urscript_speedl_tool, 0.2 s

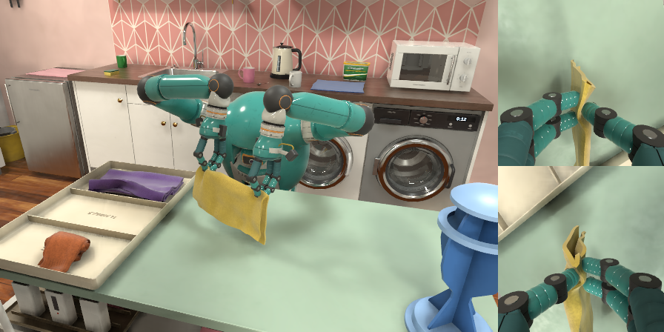R -117 440 977, -17 97 -17, 68 24 69, 1, tips 0 -10 143, 12 8 145, -12 9 146. L 33 441 826, -17 97 -17, -69 -24 -69, 0, tips 0 9 143, 12 -8 145, -12 -9 146. Base. Camera 1408, 0 41 91, 100 -1 0

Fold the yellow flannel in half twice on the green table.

speedl(in_tool([-0.001, 0.004, 0.015, -0.06, -0.02, 0.00]), a=5) # right
rq_move(255) # right
set_thumb([0.000, 0.000, 0.000]) # right
set_index([0.000, 0.000, 0.000]) # right
set_middle([0.000, 0.000, 0.000]) # right
speedl(in_tool([0.004, -0.002, 0.013, 0.08, -0.03, 0.04]), a=5) # left
rq_move(255) # left
set_thumb([0.000, 0.000, 0.000]) # left
set_index([0.000, 0.000, 0.000]) # left
set_middle([0.000, 0.000, 0.000]) # left
set_base([0.000, 0.000, 0.00])
